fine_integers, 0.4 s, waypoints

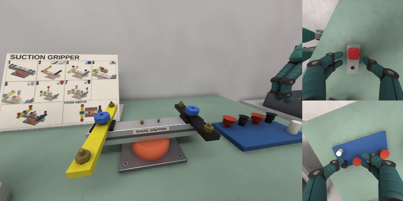R 272 -511 142, -1 1 -100, 49 87 0, 40, tips 0 -29 146, 12 28 147, -12 28 147. L 379 180 34, 0 0 -100, 95 31 0, 48, tips 0 33 146, 12 -32 147, -12 -32 147. Base. Head -24 20. Camera 193 -38 226, 86 -38 -34, -41 -91 0
27206,-51063,14156,-7902,-30335,-57,4031,0,-2946,14582,1152,2794,14700,-1151,2798,14652,37868,17982,3370,-18479,-25402,87,4779,0,3287,14560,1152,-3202,14673,-1151,-3203,14673,0,0,0,-4205,3503

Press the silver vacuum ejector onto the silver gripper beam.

25588,-56502,10379,-4513,-31058,36,4020,0,-2914,14607,1152,2750,14692,-1151,2799,14665,37901,18033,2753,-18484,-25412,83,4848,0,3326,14589,1152,-3239,14679,-1151,-3238,14679,4,9,2,-4201,3502
